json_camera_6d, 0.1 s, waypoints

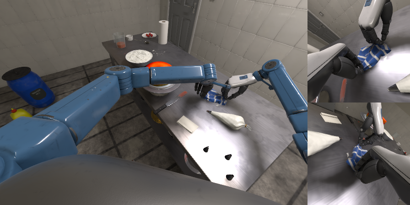R 536 -37 865, 0 66 75, -95 -24 22, 0, tips 22 60 174, 30 81 178, 6 80 177, -18 80 172, -40 83 156. L 353 -55 860, 0 66 75, -50 65 -57, 0, tips 22 -58 177, 30 -75 179, 6 -70 178, -18 -70 173, -39 -73 155. Camera 652, 0 -66 -75
{"right": {"position": [0.536, -0.037, 0.865], "rotation": [-0.323, 0.710, -0.626, -0.946, -0.239, 0.217], "gripper": 0.000, "thumb": [0.022, 0.060, 0.174], "index": [0.030, 0.081, 0.178], "middle": [0.006, 0.080, 0.177], "ring": [-0.018, 0.080, 0.172], "little": [-0.040, 0.083, 0.156]}, "left": {"position": [0.353, -0.055, 0.860], "rotation": [0.868, 0.370, -0.331, -0.496, 0.651, -0.574], "gripper": 0.000, "thumb": [0.022, -0.058, 0.177], "index": [0.030, -0.075, 0.179], "middle": [0.006, -0.070, 0.178], "ring": [-0.018, -0.070, 0.173], "little": [-0.039, -0.073, 0.155]}}

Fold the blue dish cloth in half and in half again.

{"right": {"position": [0.540, -0.035, 0.865], "rotation": [-0.322, 0.704, -0.633, -0.947, -0.235, 0.221], "gripper": 0.028, "thumb": [0.021, 0.041, 0.177], "index": [0.030, 0.091, 0.178], "middle": [0.006, 0.091, 0.178], "ring": [-0.017, 0.092, 0.172], "little": [-0.039, 0.094, 0.155]}, "left": {"position": [0.353, -0.050, 0.863], "rotation": [0.872, 0.360, -0.331, -0.489, 0.653, -0.578], "gripper": 0.000, "thumb": [0.025, -0.085, 0.166], "index": [0.028, -0.059, 0.172], "middle": [0.006, -0.063, 0.174], "ring": [-0.018, -0.071, 0.173], "little": [-0.039, -0.074, 0.155]}}
